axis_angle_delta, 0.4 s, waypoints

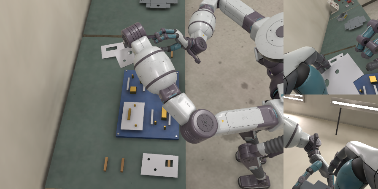R 702 -72 1185, 92 40 -2, 2 -1 100, 42, tips 21 27 153, 30 89 154, 6 90 154. L 814 -24 1175, -1 0 -100, -40 92 0, 105, tips 21 5 153, 30 -120 155, 6 -121 155. Base. Camera 653 1089 2342, 7 -60 -80, -100 -7 -4

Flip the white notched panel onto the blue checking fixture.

right position: 0.6 0.6 -0.1; gripper: 3.8; thumb: 0.0 0.5 -0.1; index: 0.0 -0.1 0.0; middle: 0.0 -0.1 0.0
left position: 0.0 0.0 0.0; rotation: -0.10 0.11 0.99 0.2; gripper: 9.0; thumb: 0.1 -1.3 0.2; index: 0.0 0.9 0.1; middle: 0.0 0.4 0.0
base: 0.0 0.0 0.0
